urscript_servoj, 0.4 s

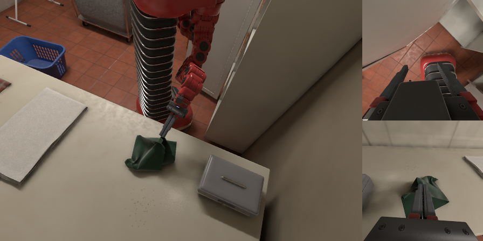R joints 107 16 19 27 6 -34 -153, -301 -693 1041, -69 -50 -52, -58 81 0, 2. L joints -7 5 -33 36 -87 -39 -50, 407 169 745, 0 0 -100, 0 -100 0, 80. Torso joints 612. Camera -451 -1032 1750, 29 45 -84, 92 -38 12
servoj([1.8644, 0.2731, 0.3272, 0.4658, 0.1092, -0.5925, -2.6749]) # right
rq_move(250) # right
servoj([-0.1150, 0.0788, -0.5688, 0.6284, -1.5154, -0.6856, -0.8666]) # left
rq_move(0) # left
set_torso([0.612])

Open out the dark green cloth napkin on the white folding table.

servoj([1.9899, 0.2587, 0.4173, 0.5108, 0.2470, -0.6208, -2.5526]) # right
rq_move(246) # right
servoj([-0.1158, 0.0796, -0.5682, 0.6286, -1.5174, -0.6867, -0.8680]) # left
